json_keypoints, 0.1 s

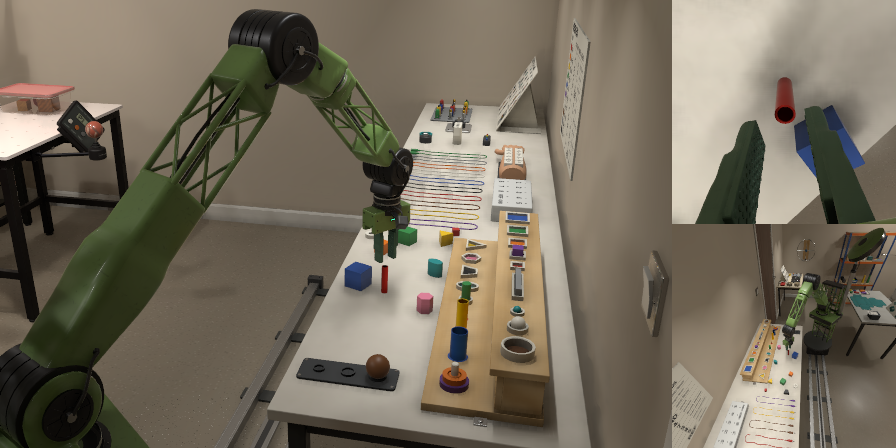R 909 155 88, 0 0 -100, -100 4 0, 31. Base. Camera -154 -983 826, 58 72 -38, 78 -63 0
{"arm": {"points": [908.8, 155.0, 207.7, 933.8, 154.0, 87.7, 883.3, 155.8, 87.8]}, "base": [0.0, 0.0, 0.000]}

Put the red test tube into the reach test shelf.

{"arm": {"points": [908.2, 154.0, 199.7, 933.1, 153.2, 79.7, 882.7, 155.1, 79.8]}, "base": [0.1, 0.0, 0.000]}
